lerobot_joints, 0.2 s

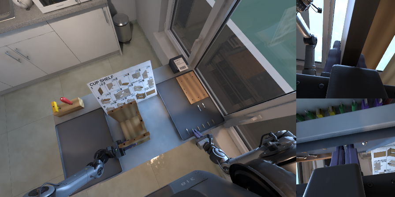R joints -10 49 -96 76 69 -14 -114, 139 -355 23, 76 1 -64, -1 100 1, 6. L joints 29 33 -117 63 44 56 -129, 247 59 126, 0 -100 2, 100 0 0, 20. Torso joints 655. Base. Camera 209 -21 960, 30 -13 -94, -40 -92 0
{"right_j1.pos": -10.3, "right_j2.pos": 48.6, "right_j3.pos": -96.1, "right_j4.pos": 76.5, "right_j5.pos": 68.5, "right_j6.pos": -14.1, "right_j7.pos": -114.2, "right_grip.pos": 7, "left_j1.pos": 28.9, "left_j2.pos": 32.9, "left_j3.pos": -116.9, "left_j4.pos": 63.3, "left_j5.pos": 43.7, "left_j6.pos": 56.2, "left_j7.pos": -128.7, "left_grip.pos": 22, "t1.pos": 654.8, "forward.pos": 0.0, "left.pos": 0.0, "turn_left.pos": 0.0}

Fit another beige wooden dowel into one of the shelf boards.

{"right_j1.pos": -10.1, "right_j2.pos": 50.1, "right_j3.pos": -96.2, "right_j4.pos": 79.6, "right_j5.pos": 68.9, "right_j6.pos": -14.6, "right_j7.pos": -115.7, "right_grip.pos": 4, "left_j1.pos": 29.4, "left_j2.pos": 33.1, "left_j3.pos": -117.4, "left_j4.pos": 63.9, "left_j5.pos": 43.5, "left_j6.pos": 55.6, "left_j7.pos": -128.8, "left_grip.pos": 0, "t1.pos": 655.1, "forward.pos": -0.1, "left.pos": 0.0, "turn_left.pos": 0.0}
